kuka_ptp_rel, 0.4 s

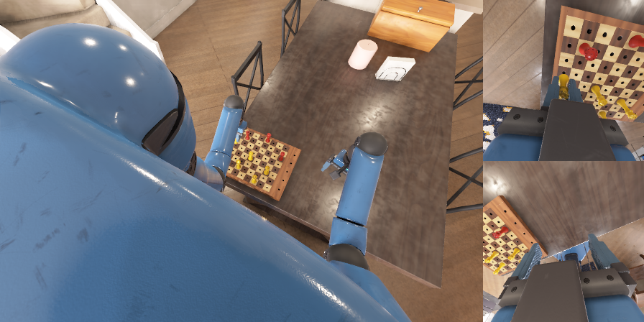R joints -24 25 85 0 -110 24, 531 -11 206, 0 0 -100, 0 -100 0, 94. L joints 31 11 85 0 -96 -15, 442 437 92, 0 0 -100, 29 -96 0, 19. Torso joints 766. Camera 75 44 911, 32 31 -89, 69 -72 0

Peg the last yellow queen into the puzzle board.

L: PTP_REL {A1 0.04, A2 -0.04, A3 -1.73, A4 0.01, A5 1.78, A6 -0.04}
L: GRIP(0.3)
